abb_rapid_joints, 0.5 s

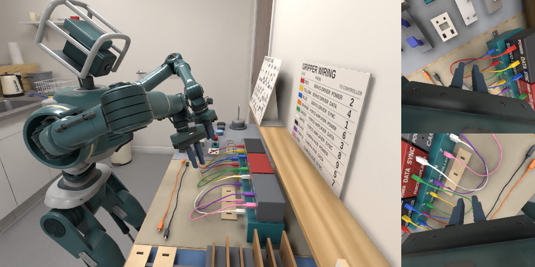R joints 116 26 -105 117 -91 85 -40, 420 -87 136, 33 -15 -93, -75 -64 -16, 18. L joints 128 36 -122 117 -86 69 -54, 450 154 136, 32 7 -95, 74 -64 20, 18. Torso joints 357. Base. Camera 492 -765 506, -9 93 -36, 100 9 -1
T_ROB_R: MoveAbsJ [115.6,26.1,-105.3,117.1,-90.6,84.7,-40.1], vmax, fine, tool0;
T_ROB_R: g_MoveTo 17.8;
T_ROB_L: MoveAbsJ [127.9,36.1,-122.3,117.4,-85.8,68.9,-54.1], vmax, fine, tool0;
T_ROB_L: g_MoveTo 17.8;
Set_torso [357.0];
Set_base [0.0,0.0,0.0];

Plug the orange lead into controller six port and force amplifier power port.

T_ROB_R: MoveAbsJ [115.4,35.4,-110.6,127.4,-88.3,90.3,-22.0], vmax, fine, tool0;
T_ROB_L: MoveAbsJ [128.1,29.9,-124.7,124.1,-81.6,74.0,-26.5], vmax, fine, tool0;
Set_torso [358.3];
Set_base [0.1,0.0,0.0];
